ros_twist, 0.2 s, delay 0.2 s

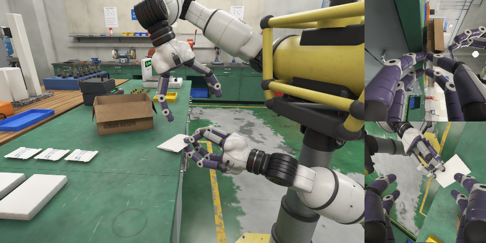R 449 -208 172, -41 6 -91, 91 -8 -41, 177, tips 29 -102 235, 29 101 235, -29 101 235, -29 -101 235. L 448 -191 9, 62 -78 0, -1 -1 100, 0, tips 30 14 234, 29 -11 233, -29 -14 234, -29 11 234. Camera 697 477 376, -27 -89 -36, -96 29 1

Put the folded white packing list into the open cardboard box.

right_twist: {linear: {x: 0.114, y: -0.062, z: 0.114}, angular: {x: -0.01, y: -0.19, z: 0.18}}
right_gripper: {position: 0.150}
right_thumb: {thumb_x: 0.000, thumb_y: 0.025, thumb_z: 0.000}
right_index: {index_x: 0.000, index_y: -0.036, index_z: 0.000}
right_middle: {middle_x: 0.000, middle_y: -0.035, middle_z: 0.000}
right_ring: {ring_x: 0.000, ring_y: 0.039, ring_z: 0.000}
left_twist: {linear: {x: 0.011, y: -0.007, z: 0.086}, angular: {x: 0.15, y: -0.23, z: -0.20}}
left_gripper: {position: 0.000}
left_thumb: {thumb_x: 0.000, thumb_y: 0.000, thumb_z: 0.000}
left_index: {index_x: 0.000, index_y: 0.000, index_z: 0.000}
left_middle: {middle_x: 0.000, middle_y: 0.000, middle_z: 0.000}
left_ring: {ring_x: 0.000, ring_y: 0.000, ring_z: 0.000}
